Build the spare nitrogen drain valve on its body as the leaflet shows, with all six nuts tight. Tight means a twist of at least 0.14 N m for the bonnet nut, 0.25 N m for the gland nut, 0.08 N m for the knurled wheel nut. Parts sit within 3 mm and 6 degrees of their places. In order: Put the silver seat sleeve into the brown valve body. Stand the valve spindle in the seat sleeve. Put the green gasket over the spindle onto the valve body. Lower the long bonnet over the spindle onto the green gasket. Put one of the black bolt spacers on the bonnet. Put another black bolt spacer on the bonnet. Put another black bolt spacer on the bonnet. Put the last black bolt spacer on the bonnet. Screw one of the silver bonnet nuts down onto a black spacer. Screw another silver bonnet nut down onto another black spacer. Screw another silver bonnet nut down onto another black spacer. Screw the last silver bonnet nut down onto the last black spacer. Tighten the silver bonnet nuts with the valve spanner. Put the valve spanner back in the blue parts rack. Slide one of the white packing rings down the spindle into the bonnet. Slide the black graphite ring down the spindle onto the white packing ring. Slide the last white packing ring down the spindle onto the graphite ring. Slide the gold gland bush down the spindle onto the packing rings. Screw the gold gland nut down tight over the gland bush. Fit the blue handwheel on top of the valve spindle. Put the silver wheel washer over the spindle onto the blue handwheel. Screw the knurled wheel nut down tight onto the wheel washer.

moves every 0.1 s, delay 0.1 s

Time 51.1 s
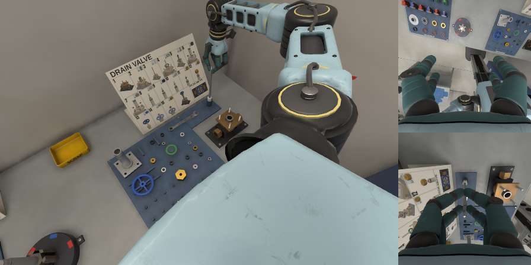C558 R517625411500600500564500424000t519493630i519506630m481510631r481490631e558553347 L397520239500600500561500579100t519558631i519442631m481442631r481558631e417499172 E448558

hold
hold
hold
hold
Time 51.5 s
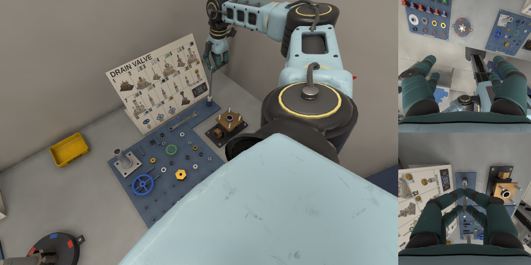C558 R517624411500600500564500424000t519493630i519506630m481510631r481490631e558553347 L397520239500600500561500579100t519558631i519442631m481442631r481558631e417499172 E448558

Rt500501500m500489495r500511495
R500498498t500502500i500496499m500488495r500512495
hold
Rm500488495r500512495
hold
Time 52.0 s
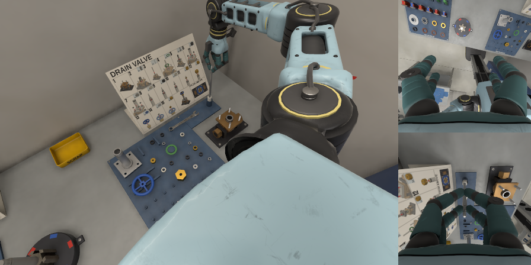C558 R517624411500600500564500424000t519493631i519506631m481509631r481491631e558553347 L397520239500600500561500579100t519558631i519442631m481442631r481558631e417499172 E448558

hold
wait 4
R500489498
R500479498
R500468498
